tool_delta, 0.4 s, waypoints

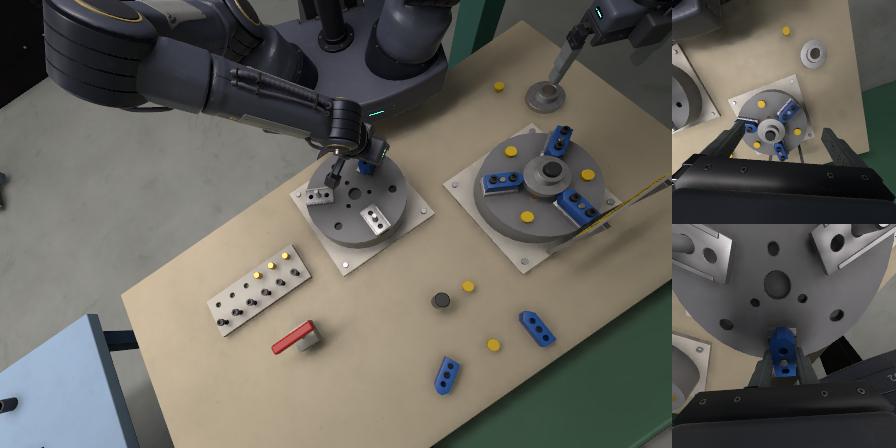R -48 654 362, 13 96 25, -89 0 45, 30. L 329 470 384, 0 100 0, 99 0 14, 110. Base. Camera 763, -18 94 29, 98 19 0

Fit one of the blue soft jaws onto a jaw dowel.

R500500500500500500514 L500500500 B500500500
